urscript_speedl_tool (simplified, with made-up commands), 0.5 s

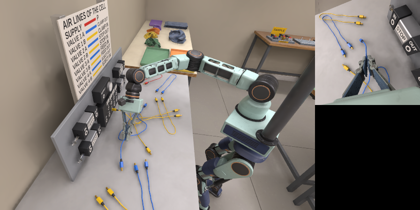R -92 616 525, -9 85 -52, -98 0 18, 3. Base. Camera 692, 5 62 78, 100 -8 0

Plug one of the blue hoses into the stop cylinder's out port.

speedl(in_tool([-0.027, -0.008, 0.001, -0.02, -0.12, 0.05]), a=5)
rq_move(255)
set_base([0.000, 0.000, 0.000])
